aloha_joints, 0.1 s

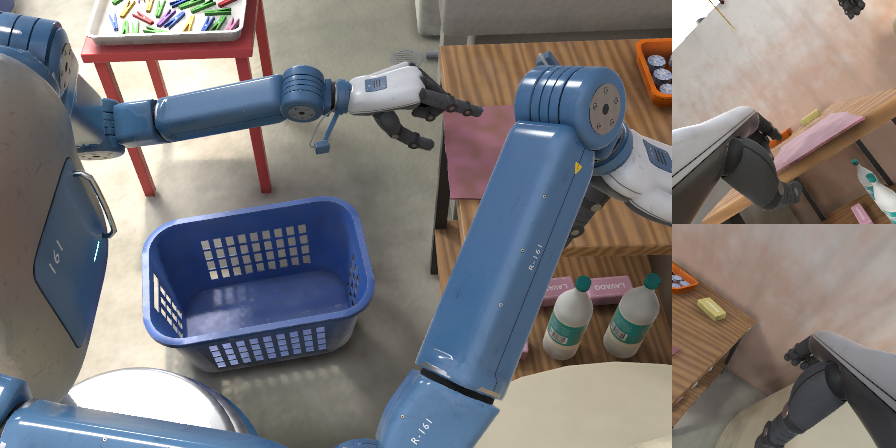R joints 78 12 -56 82 39 -98 51, 863 23 1067, 0 0 -100, 100 0 0, 136, tips 21 -15 175, 30 148 177, 6 149 178, -18 150 173, -40 147 146. L joints -15 32 13 119 21 -26 15, 686 473 810, 70 1 -72, -72 -1 -70, 56, tips 22 -25 177, 21 -143 178, 9 -62 106, -14 -57 94, -30 -55 85. Torso joints 293. Camera 538 -541 1830, -4 61 -79, 100 1 -5
[-0.264, 0.565, 0.231, 2.084, 0.368, -0.451, 0.253, 0.41, 0.022, -0.025, 0.177, 0.021, -0.143, 0.178, 0.009, -0.062, 0.106, -0.014, -0.057, 0.094, -0.030, -0.055, 0.085, 1.360, 0.208, -0.972, 1.440, 0.688, -1.713, 0.898, 1.00, 0.021, -0.015, 0.175, 0.030, 0.148, 0.177, 0.006, 0.149, 0.178, -0.018, 0.150, 0.173, -0.040, 0.147, 0.146, 0.293]

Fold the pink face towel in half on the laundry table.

[-0.264, 0.567, 0.234, 2.089, 0.369, -0.457, 0.255, 0.41, 0.021, -0.025, 0.176, 0.021, -0.142, 0.178, 0.009, -0.062, 0.106, -0.014, -0.058, 0.094, -0.030, -0.056, 0.085, 1.360, 0.208, -0.972, 1.440, 0.688, -1.713, 0.898, 1.00, 0.021, -0.015, 0.175, 0.030, 0.148, 0.177, 0.006, 0.149, 0.178, -0.018, 0.150, 0.173, -0.040, 0.147, 0.146, 0.293]
